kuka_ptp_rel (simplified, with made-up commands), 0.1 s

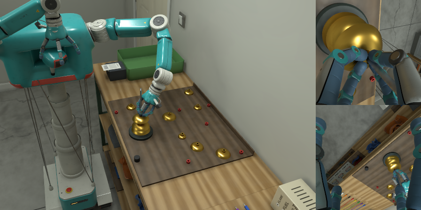R joints 113 16 -50 74 106 -115 0, 351 51 454, 0 0 -100, 0 100 0, 126, tips 0 -73 123, 72 0 123, 0 72 123, -72 0 123. L joints 81 83 -104 95 -45 53 -40, 439 373 135, 1 -49 -87, 71 -61 35, 8, tips 0 9 122, 11 0 122, 0 -12 122, -11 0 122. Torso joints 533. Base. Camera 1483 41 998, -75 30 -60, 34 94 3

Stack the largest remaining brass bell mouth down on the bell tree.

R: PTP_REL {A1 0.01, A2 -0.03, A3 -0.02, A4 -0.08, A5 -0.02, A6 0.00, A7 -0.06}
L: PTP_REL {A1 -0.65, A2 -0.48, A3 0.03, A4 -0.45, A5 0.07, A6 -0.44, A7 -0.42}
L: GRIP(0.0)
